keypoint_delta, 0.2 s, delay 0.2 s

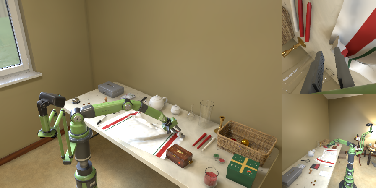R 294 1080 1482, 67 72 18, -73 68 2, 23. Camera 1153, 0 45 89, 100 0 0

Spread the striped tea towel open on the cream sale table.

R462427522483529507422543485
